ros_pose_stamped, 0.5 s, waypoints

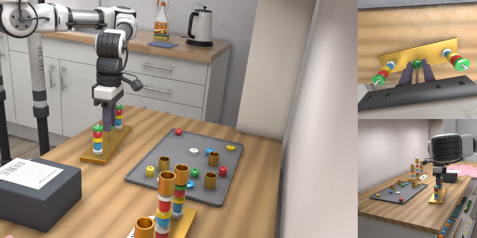R 564 50 62, 0 1 -100, 39 -92 0, 25. Base. Camera 1141 -587 436, -45 81 -37, 85 52 9
pose: {position: {x: 0.5640, y: 0.0501, z: 0.0617}, orientation: {x: -0.980, y: -0.197, z: -0.002, w: 0.003}}
gripper: {position: 0.0249}
base: {forward: 0.0000, left: 0.0000, turn_left: 0.000}

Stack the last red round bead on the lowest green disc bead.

pose: {position: {x: 0.5639, y: 0.0501, z: 0.0621}, orientation: {x: -0.980, y: -0.197, z: -0.002, w: 0.003}}
gripper: {position: 0.0399}
base: {forward: -0.0002, left: 0.0001, turn_left: 0.000}
